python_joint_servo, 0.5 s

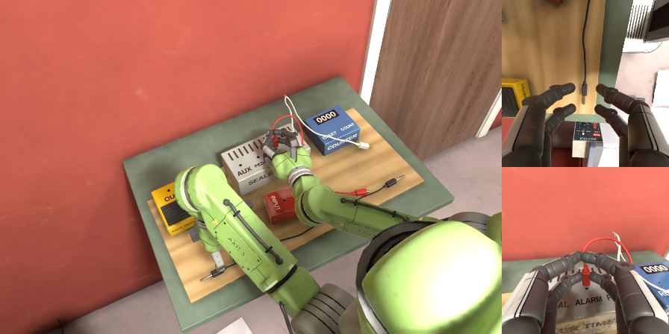R joints -41 4 26 64 89 59 -27, 654 47 132, 98 -15 -16, -15 -99 0, 0, tips 18 -10 145, 18 1 141, -18 12 145, -18 -11 145. L joints 16 -25 81 58 62 -150 45, 448 307 106, 0 0 -100, -100 0 0, 30, tips 18 23 147, 18 -23 147, -18 -22 147, -18 23 147. Torso joints 742. Base. Camera 25 379 956, 56 -23 -80, -47 -88 -8
right.servo_j([-0.710, 0.064, 0.445, 1.119, 1.546, 1.030, -0.478])
right.gripper.move(0.000)
right.move_thumb(0.018, -0.010, 0.145)
right.move_index(0.018, 0.001, 0.141)
right.move_middle(-0.018, 0.012, 0.145)
right.move_ring(-0.018, -0.011, 0.145)
left.servo_j([0.286, -0.438, 1.408, 1.009, 1.075, -2.617, 0.791])
left.gripper.move(0.030)
left.move_thumb(0.018, 0.023, 0.147)
left.move_index(0.018, -0.023, 0.147)
left.move_middle(-0.018, -0.022, 0.147)
left.move_ring(-0.018, 0.023, 0.147)
torso.move(0.742)
base.move(0.000, 0.000, 0.000)

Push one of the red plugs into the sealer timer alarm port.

right.servo_j([-0.711, 0.069, 0.431, 1.108, 1.531, 1.026, -0.453])
right.move_thumb(0.018, 0.013, 0.131)
right.move_index(0.018, -0.023, 0.124)
right.move_middle(-0.018, -0.026, 0.121)
right.move_ring(-0.018, 0.026, 0.122)
left.move_middle(-0.018, -0.023, 0.147)
left.move_ring(-0.018, 0.023, 0.146)
